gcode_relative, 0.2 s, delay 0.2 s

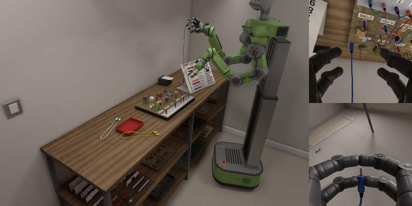R 580 53 688, 67 66 34, 14 -56 82, 0, tips 18 -7 129, 18 4 129, -18 12 130, -18 -11 130. L 529 14 253, 56 -12 -82, 20 98 0, 59, tips 18 38 146, 18 -38 147, -18 -37 147, -18 38 147. Base. Camera 459 1860 921, 19 -86 -47, -98 -22 0

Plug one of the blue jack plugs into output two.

T1 G91 G1 X-0.3 Y0.4 Z0.1
T2 G91 G1 X0.0 Y0.0 Z0.0 A0.0 B0.0 C0.0 S60.0
M100 (base) 0.5 0.6 -0.1
